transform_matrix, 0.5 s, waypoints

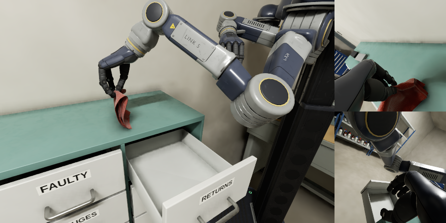R 242 176 1173, -5 34 -94, -12 93 34, 41, tips 15 19 124, 21 75 125, 4 75 125, -13 75 122, -28 77 109. L 589 374 1121, 9 2 -100, -98 -20 -9, 0, tips 16 -42 125, 23 -55 127, 2 -50 126, -13 -47 121, -28 -49 109. Camera 327 814 1285, 20 -88 -42, -97 -24 3
right matrix: -0.992 -0.120 -0.047 0.242 -0.129 0.931 0.341 0.176 0.003 0.344 -0.939 1.173; gripper: 0.041; thumb: 0.015 0.019 0.124; index: 0.021 0.075 0.125; middle: 0.004 0.075 0.125; ring: -0.013 0.075 0.122; little: -0.028 0.077 0.109
left matrix: 0.199 -0.976 0.089 0.589 -0.980 -0.198 0.017 0.374 0.001 -0.090 -0.996 1.121; gripper: 0.000; thumb: 0.016 -0.042 0.125; index: 0.023 -0.055 0.127; middle: 0.002 -0.050 0.126; ring: -0.013 -0.047 0.121; little: -0.028 -0.049 0.109

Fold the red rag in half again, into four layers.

right matrix: -0.992 -0.120 -0.046 0.242 -0.129 0.931 0.341 0.176 0.002 0.345 -0.939 1.173; index: 0.021 0.074 0.125; middle: 0.004 0.074 0.125
left matrix: 0.047 -0.991 0.128 0.534 -0.999 -0.047 0.004 0.320 0.002 -0.128 -0.992 1.151; thumb: 0.020 -0.079 0.105; index: 0.019 -0.032 0.116; middle: 0.004 -0.040 0.120; ring: -0.013 -0.047 0.122
